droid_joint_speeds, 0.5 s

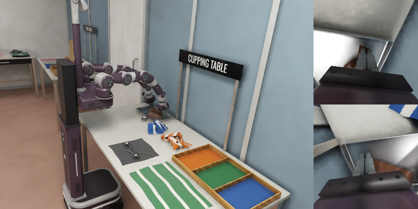R joints -7 90 -12 59 -4 27 -78, 644 -122 31, 25 0 -97, -97 3 -25, 6. L joints -8 91 -7 51 -4 30 -78, 649 110 20, 26 0 -97, 97 0 26, 6. Torso joints 806. Base. Camera -507 -1696 885, 52 77 -36, 84 -54 6

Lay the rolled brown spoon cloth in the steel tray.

[0.00, 0.00, 0.00, 0.00, 0.00, 0.00, 0.00, 0.96, 0.00, 0.01, 0.00, -0.01, 0.00, 0.01, 0.00, 0.81, 0.000, 0.000, 0.000, 0.000]
